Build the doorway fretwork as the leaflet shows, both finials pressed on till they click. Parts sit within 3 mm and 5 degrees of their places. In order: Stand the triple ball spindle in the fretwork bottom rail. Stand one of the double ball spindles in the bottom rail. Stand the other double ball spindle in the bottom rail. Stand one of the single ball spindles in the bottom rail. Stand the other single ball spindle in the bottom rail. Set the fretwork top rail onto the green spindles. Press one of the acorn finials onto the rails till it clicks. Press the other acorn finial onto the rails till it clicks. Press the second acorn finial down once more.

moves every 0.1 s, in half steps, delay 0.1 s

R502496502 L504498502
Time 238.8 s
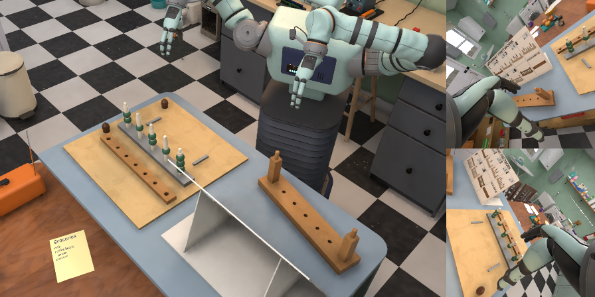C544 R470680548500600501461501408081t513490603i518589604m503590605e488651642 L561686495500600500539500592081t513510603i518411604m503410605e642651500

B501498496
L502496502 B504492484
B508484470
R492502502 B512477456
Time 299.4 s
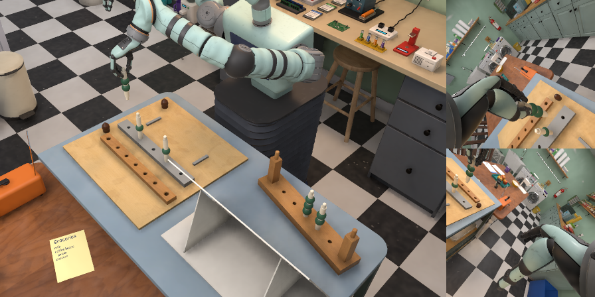C544 R419681616500600500424501435081t513490603i518589604m503590605e477651691 L434690526500600500584500554010t513473605i518450606m503450605e519669510

L562486465
L562494459
L566498460t500498499
L570498462
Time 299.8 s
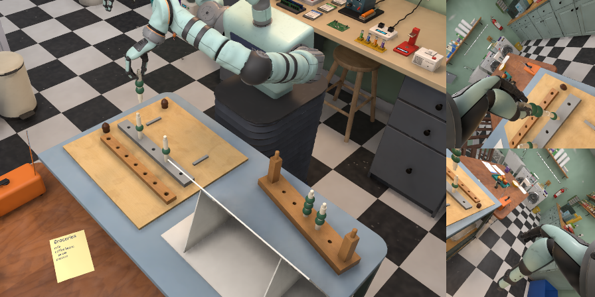C544 R419680615500600500424501435081t513490603i518589604m503590605e477651691 L447688518500600500584500554010t513473605i518451605m503450605e529667500

L570498462
L570498458
L572500458
L576502456
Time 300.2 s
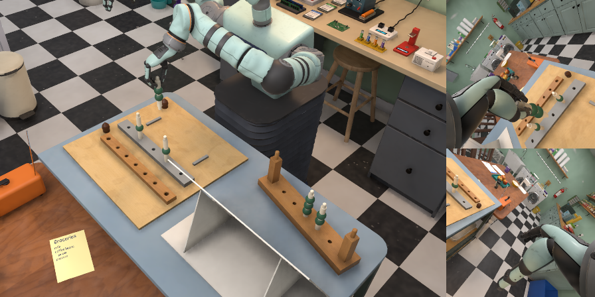C544 R419680615500600500424501435081t513490603i518589604m503590605e477651691 L462688510500600500584501554010t513473605i518451605m503450605e543667489

L576500456
L574500454
L574498454
L576496452
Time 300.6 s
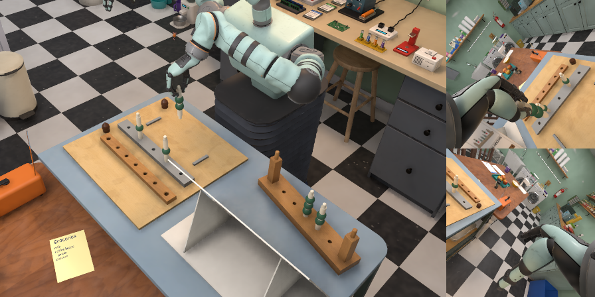C544 R419680615500600500424501435081t513490603i518589604m503590605e477651691 L478689500500600500584501554010t513473605i518451605m503450605e559668482

L576496454
L576498454
L578496454
L578492456
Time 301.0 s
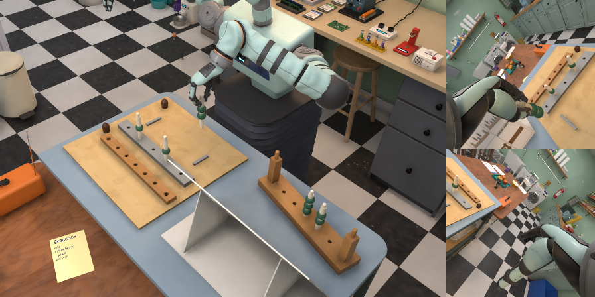C544 R419680615500600500424501435081t513490603i518589604m503590605e477651691 L494688489500600500584500554010t513473605i518451605m503450605e578671479

L576494456
L572498456
L572498458
L572498458
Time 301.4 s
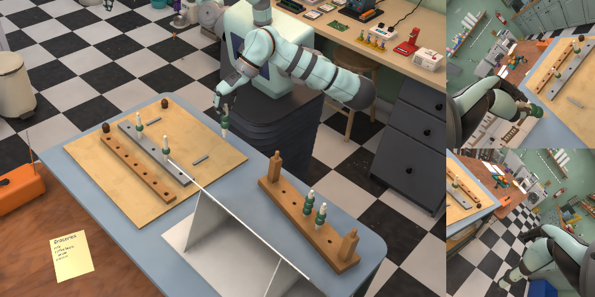C544 R419680615500600501424501435081t513490603i518589604m503590605e477651691 L510688479500600500584500554010t513473605i518451605m503450605e596673481

L572498458
L572496458
L572496458
L570496456
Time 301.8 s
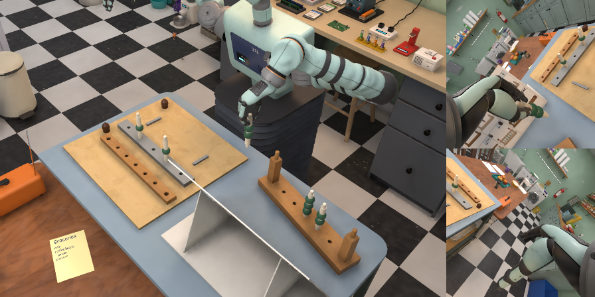C544 R419680615500600501424501435081t513490603i518589604m503590605e477651691 L526688469500600500584500554010t513473605i518451605m503450605e612673488

L570496458
L568494460
L564496463
L562500465
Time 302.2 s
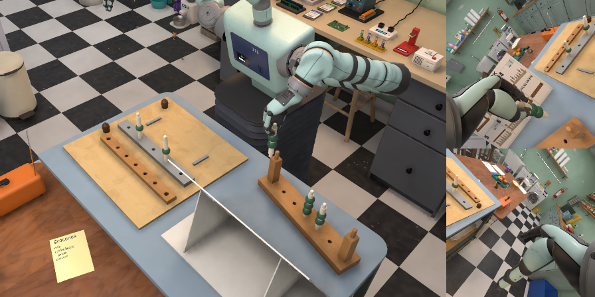C544 R419680615500600501424501435081t513490603i518589604m503590605e477651691 L541688460500600500584500554010t513473605i518451605m503450605e623672497

L560500465
L556502467
L553512471
L549522477498500498500e519506519
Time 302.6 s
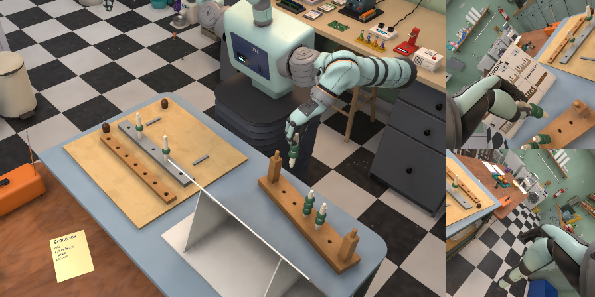C544 R419680615500600501424501435081t513490603i518589604m503590605e477651691 L554689452500600500584500554010t513473605i518451605m503450605e629671503

L535536486e517508517
L520548493
L510550497
L504550500
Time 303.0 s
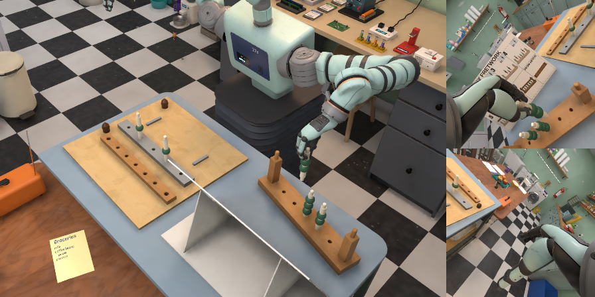C544 R419680615500600501424501435081t513490603i518589604m503590605e477651691 L560698448501600500584500554010t513473605i518451605m503450605e633672507

L500548500
L498546500
L500542500
L502538502
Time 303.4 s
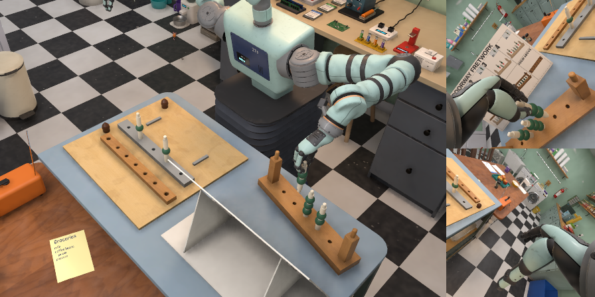C544 R419680615500600501424501435081t513490603i518589604m503590605e477651691 L560710448501600499584500554010t513473605i518451605m503450605e634672509

L500532504
L498526504
L500524504
L500520504
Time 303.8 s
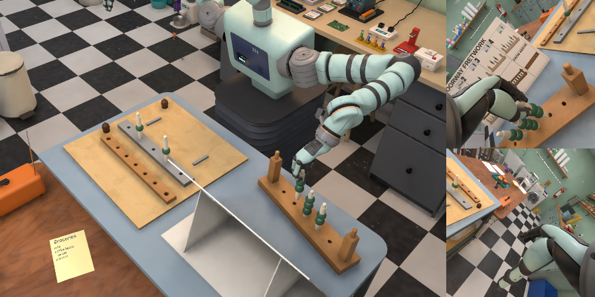C544 R419680615500600501424501435081t513490603i518589604m503590605e477651691 L560717448501600499584500554010t513473605i518451605m503450605e635672509

L502510502
hold
hold
hold
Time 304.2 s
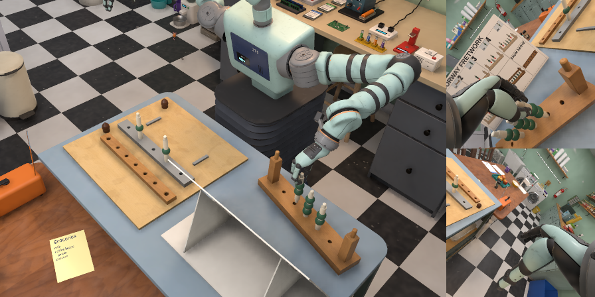C544 R419680615500600501424501435081t513490603i518589604m503590605e477651691 L560720448501600499584500554010t513473605i518451605m503450605e635672509

hold
L500496502
L498496504
hold
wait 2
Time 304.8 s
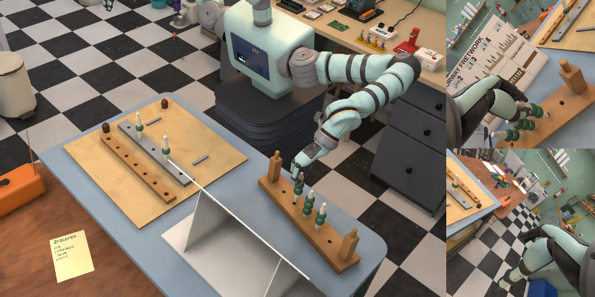C544 R419680615500600501424501435081t513490603i518589604m503590605e477651691 L560720448501600499584500554010t513473605i518451605m503450605e635672509

L498504502
L494508500
L496506500
hold
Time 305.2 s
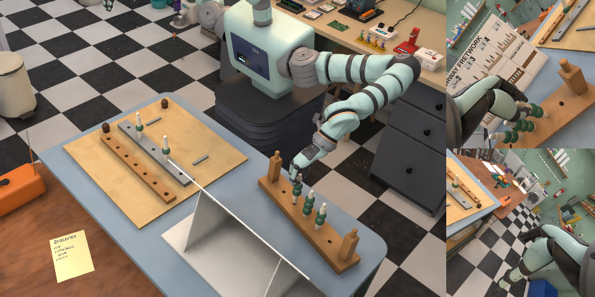C544 R419680615500600501424501435081t513490603i518589604m503590605e477651691 L559721448501600499584500554010t513473605i518451605m503450605e634672508

hold
hold
L500496502
L500496500
hold
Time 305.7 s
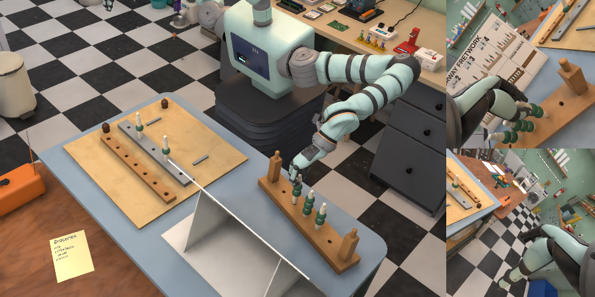C544 R419680615500600501424501435081t513490603i518589604m503590605e477651691 L559721448501600499584500554010t513473605i518451605m503450605e634672508

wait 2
L502498502
hold
L500500502
L500500502
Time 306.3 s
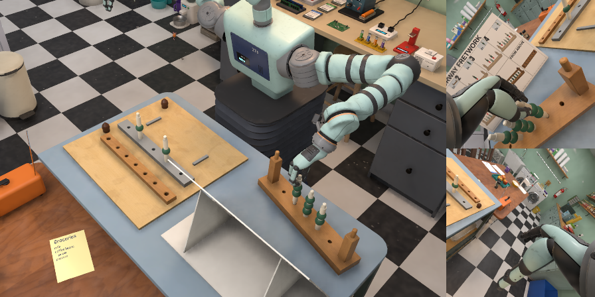C544 R419680615500600501424501435081t513490603i518589604m503590605e477651691 L559722448501600499584500554010t513473605i518451605m503450605e634672508

L500500502
L502500502
L502500502
L502500502
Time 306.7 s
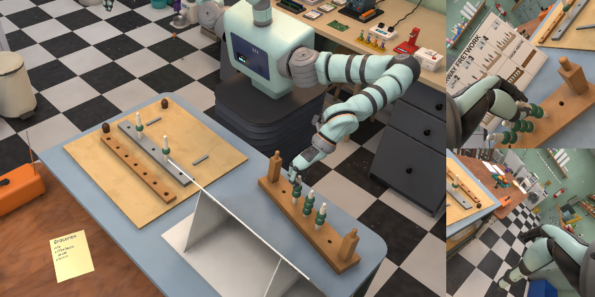C544 R419680615500600501424501435081t513490603i518589604m503590605e477651691 L559722448501600499584500554010t513473605i518451605m503450605e634672508

hold
hold
hold
L502498502
L502500502
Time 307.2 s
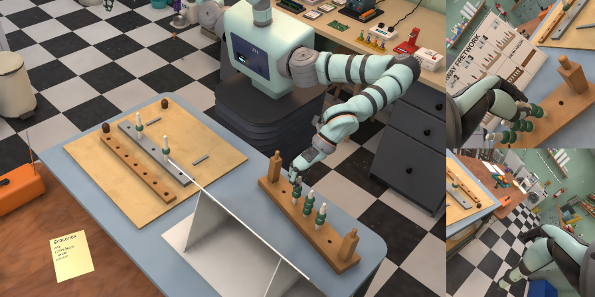C544 R419680615500600501424501435081t513490603i518589604m503590605e477651691 L559723448501600499584500554010t513473605i518451605m503450605e634672508

L502502502
L502502502
L500502502
L500500502
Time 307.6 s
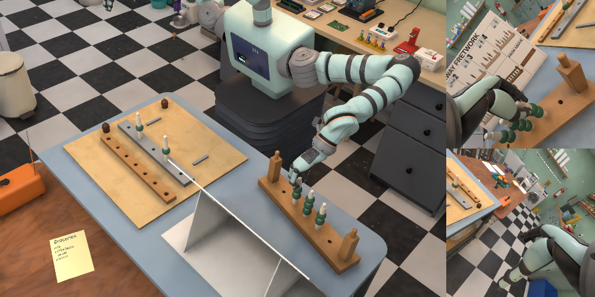C544 R419680615500600501424501435081t513490603i518589604m503590605e477651691 L559724448501600499584500554010t513473605i518451605m503450605e634672508

L502500502
L504502502
L504502502
L502502500
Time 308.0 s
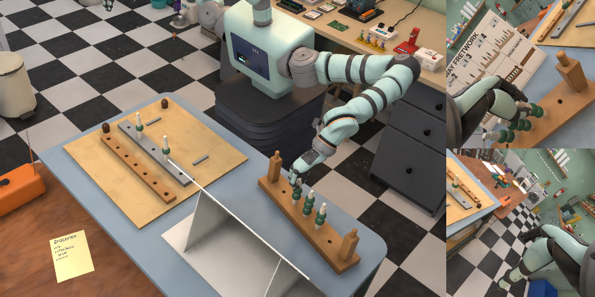C544 R419680615500600501424501435081t513490603i518589604m503590605e477651691 L560725448501600499584500554010t513473605i518451605m503450605e634672508

L500502500
hold
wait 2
Lt500499500
Lt500501500i500501500m500501500
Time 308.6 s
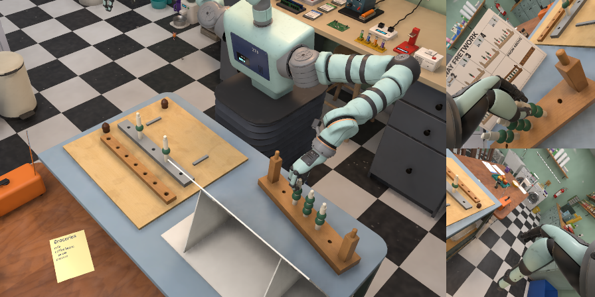C544 R419680615500600501424501435081t513490603i518589604m503590605e477651691 L559726448501600499584500554010t513473605i518451605m503450605e634672508

Li500499500m500499500
Lt500502500i500498500m500498500
Lt500502500i500497500m500497500
Lt500503500i500496500m500496500
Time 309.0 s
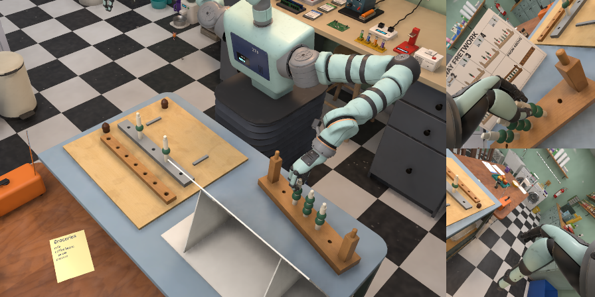C544 R419680615500600501424501435081t513490603i518589604m503590605e477651691 L559726448501600499584500554013t513475605i518450605m503449605e634672508

Lt500508500i500490500m500491500
Lt500506500
hold
hold
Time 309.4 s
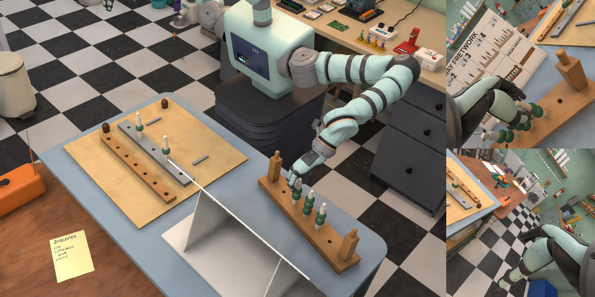C544 R419680615500600501424501435081t513490603i518589604m503590605e477651691 L559726448501600499584500554028t513481605i518441605m503441605e634672508

hold
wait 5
L502484502e502508498
L502468500
L500458500500498500500
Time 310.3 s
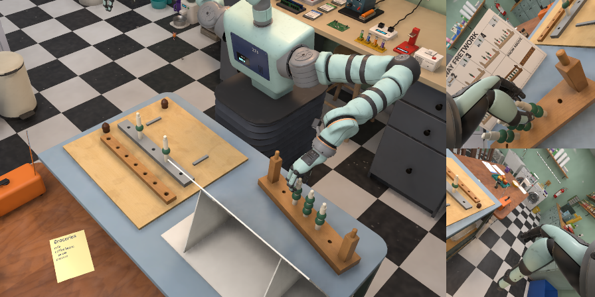C544 R419680615500600501424501435081t513490603i518589604m503590605e477651691 L560725448501600499584500554030t513482605i518439605m503440605e634673508

L500450502
L498442502
L492438504500498502500
L477438513
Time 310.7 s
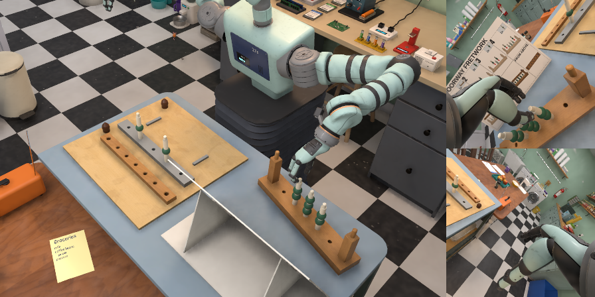C544 R419680615500600501424501435081t513490603i518589604m503590605e477651691 L559714448501600499584499555030t513482605i518439605m503440605e634672508

L461446522500498500500
L443466529
L430486534
L424494534500498500500
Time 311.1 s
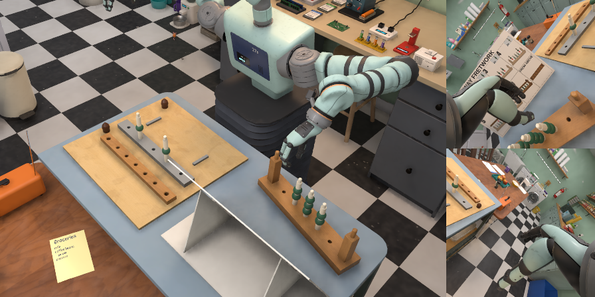C544 R419680615500600501424501435081t513490603i518589604m503590605e477651691 L551704452501600500583500556030t513482605i518439605m503440605e631671504

L420498536
L416502536500498502500
L414502539500498502500
L412500541500498502500
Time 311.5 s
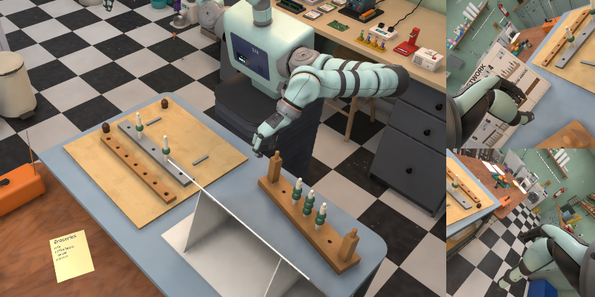C544 R419680615500600501424501435081t513490603i518589604m503590605e477651691 L533704459501600500582499558030t513482605i518439605m503440605e621673494

L412498541
L412498539500498502500e415510454
L412496537
L414494539500498500500
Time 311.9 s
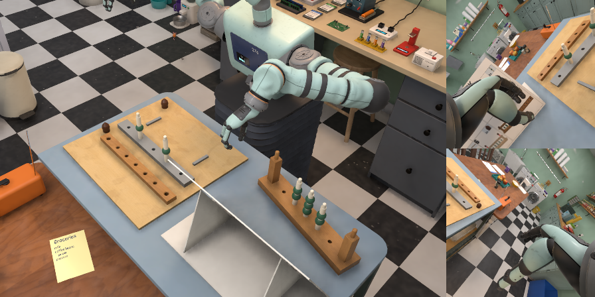C544 R419680615500600501424501435081t513490603i518589604m503590605e477651691 L513704468500600500581499559030t513482605i518439605m503440605e604676483

L418494542
L420494540498498502500
L422494538
L424498538500498502500
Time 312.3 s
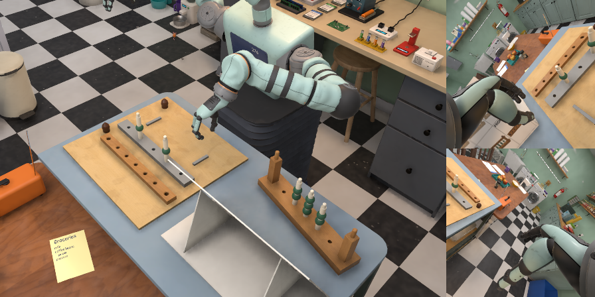C544 R419680615500600501424501435081t513490603i518589604m503590605e477651691 L494704476501600500580499560030t513482605i518439605m503440605e584677478

L426502536
L430502532500498502500
L433500530
L443512527
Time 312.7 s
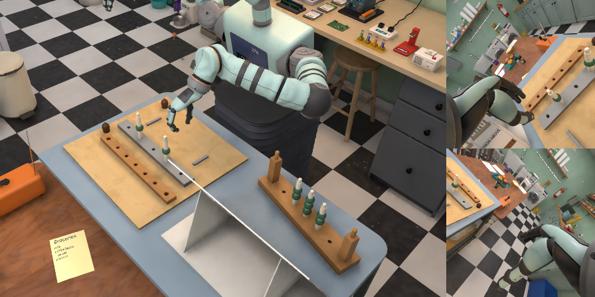C544 R419680615500600501424501435081t513490603i518589604m503590605e477651691 L477704484501600501579499562030t513482605i518439605m503440605e565677478

L455524524498498502500
L475534513
L492540504
L502538500
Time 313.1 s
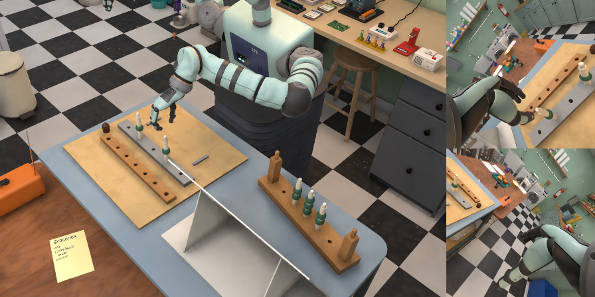C544 R419681615500600501424501435081t513490603i518589604m503590605e477651691 L466709489500600500578500562030t513482605i518439605m503440605e554679480

L504530498
L504514500
hold
hold
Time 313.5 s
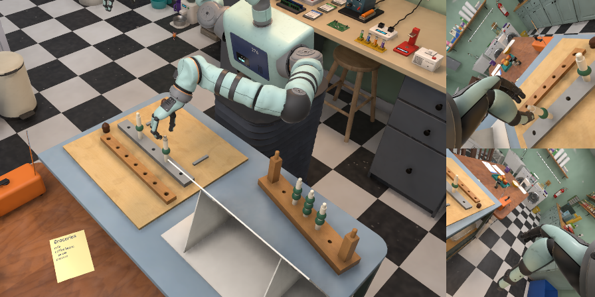C544 R419680615500600501424501435081t513490603i518589604m503590605e477651691 L466716489500600500578500562030t513482605i518439605m503440605e555682479

hold
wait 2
L504498498
hold
hold
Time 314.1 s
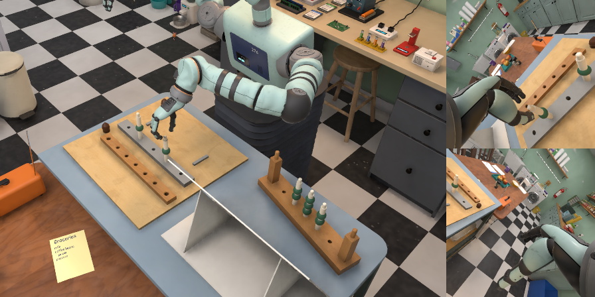C544 R419680615500600501424501435081t513490603i518589604m503590605e477651691 L466716489500600500578500562030t513482605i518439605m503440605e555682479

hold
L504502502t500497500i500501500m500501500
L504510502t501493498i500504499m500502499
L502518502t500497500i500503500m500502500
L502522502t500498500i500501500
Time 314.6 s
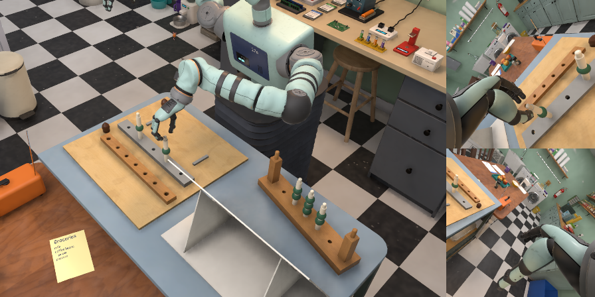C544 R419680615500600501424501435081t513490603i518589604m503590605e477651691 L466718489500600500578500562024t513478604i518442605m503441605e555683479

L502522502t500495499i500503499m500502499
L502520502t500499500i500501500m500501500
L504518500t500502500
L504512500
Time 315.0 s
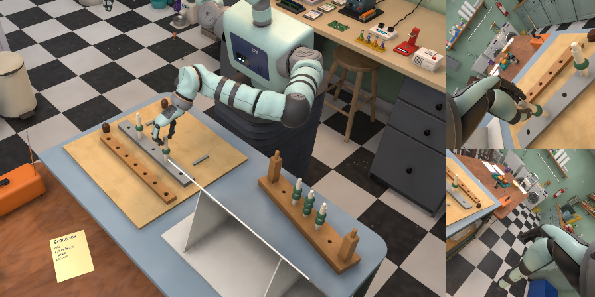C544 R419680615500600501424501435081t513490603i518589604m503590605e477651691 L466724489500600500578500562020t513475604i518443605m503442605e555686478

L502504500
hold
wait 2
L504498500
L504498498
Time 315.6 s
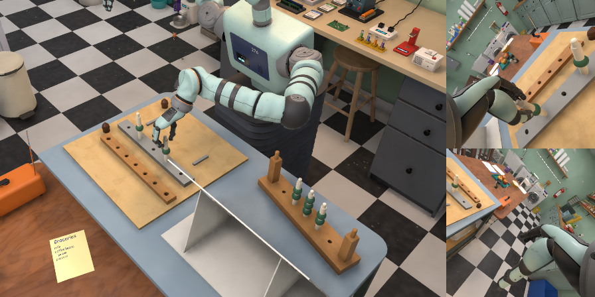C544 R419680615500600501424501435081t513490603i518589604m503590605e477651691 L466725489500600500578500562023t513478604i518443605m503442605e555687478

hold
hold
hold
Lt500496500i500505500m500505500
hold
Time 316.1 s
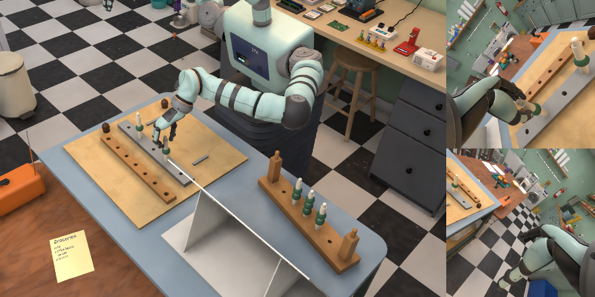C544 R419680615500600501424501435081t513490603i518589604m503590605e477651691 L466725488500600500578500562023t513478604i518443605m503443605e555687478

Li500505500m500505500
Lt500497500m500503500
Lt500501500i500501500m500501500
Lt500496499i500503499m500502499
Lt500494499i500505499m500502499
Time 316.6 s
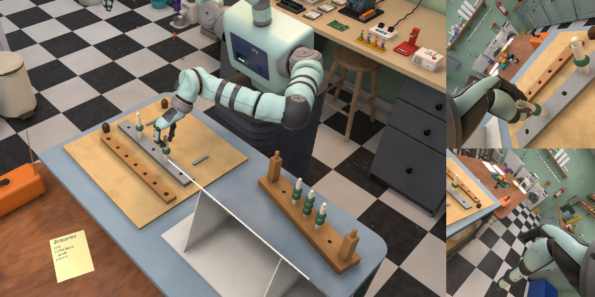C544 R419680615500600501424501435081t513490603i518589604m503590605e477651691 L466725488500600500578500562013t513474604i518448605m503448605e555687478

hold
Lt500496499
Lt501496499i500504499m500502500
hold
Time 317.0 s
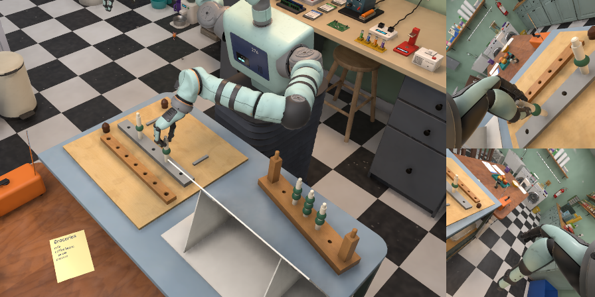C544 R419680615500600501424501435081t513490603i518589604m503590605e477651691 L466725488500600500578500562010t513472604i518450605m503450604e555687478

Li500505499
Lt501495499
hold
Lt501496499i499503499
L502492500t501498500i499502499
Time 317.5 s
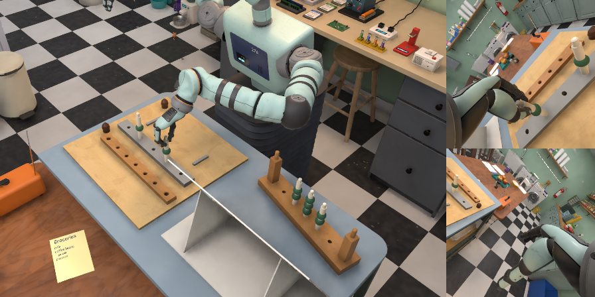C544 R419680615500600501424501435081t513490603i518589604m503590605e477651691 L466725488500600500578500562009t513472604i518451606m503451605e555687478

L502484500t500499500m501500500
L504476500i500502499m500499500
L504470500
L502466500t500499500i500501500
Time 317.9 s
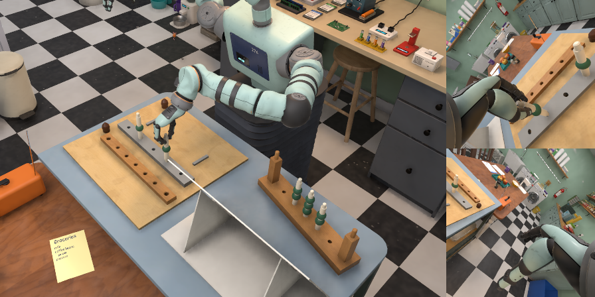C544 R419680615500600501424501435081t513490603i518589604m503590605e477651691 L466722488500600500578500562010t513473605i518450605m503451605e555686478

L502462502
L502458502
L500456502
L500452502
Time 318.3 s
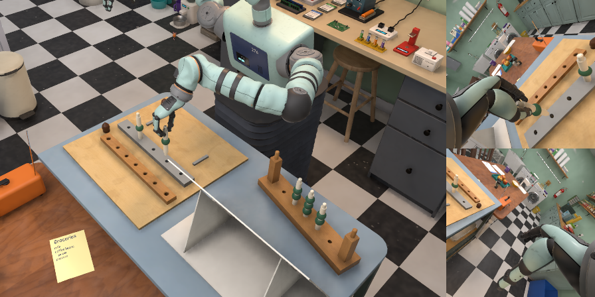C544 R419680615500600501424501435081t513490603i518589604m503590605e477651691 L466714488500600500578500562011t513474605i518450606m503450605e555682479

L504448500
L504444500
L502442500
L504440498
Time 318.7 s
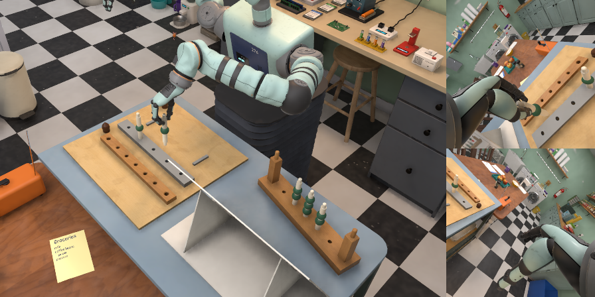C544 R419680615500600501424501435081t513490603i518589604m503590605e477651691 L466703488500600500578500562011t513474605i518450606m503450605e554676481

L510438495
L520442491
L531450482
L543468474
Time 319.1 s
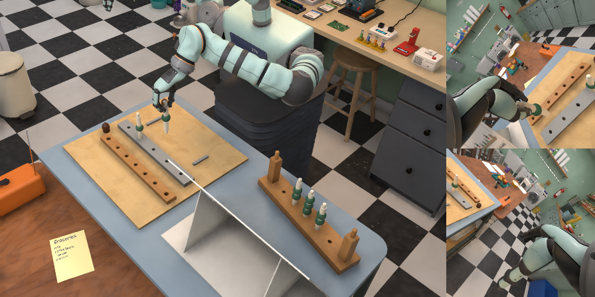C544 R419680615500600501424501435081t513490603i518589604m503590605e477651691 L469690487500600500578500562011t513474605i518450606m503450605e555670483

L552488467
L558496465
L560496465
L562498463
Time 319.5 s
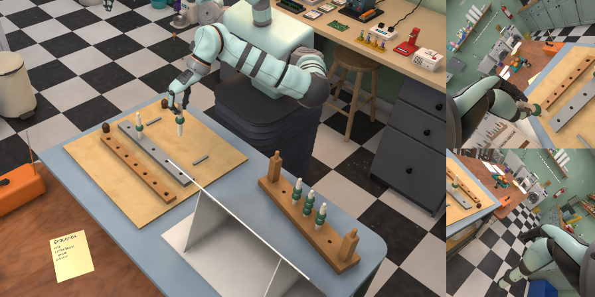C544 R419680615500600501424501435081t513490603i518589604m503590605e477651691 L480688479499600500578501562011t513474605i518450606m503450605e565670480

L562498463
L562498463
L566498460
L568496458
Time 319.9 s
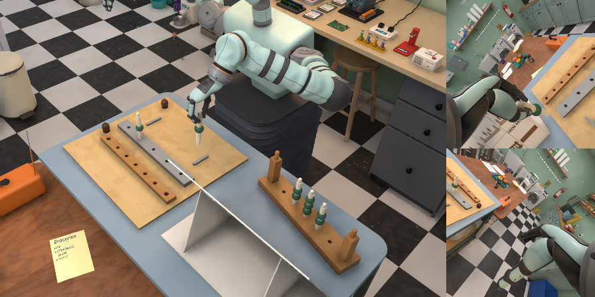C544 R419680615500600500424501435081t513490603i518589604m503590605e477651691 L493688471499600500578501562011t513474605i518450606m503450605e579672479

L566496458
L566496458500500498500
L566498458
L568498458
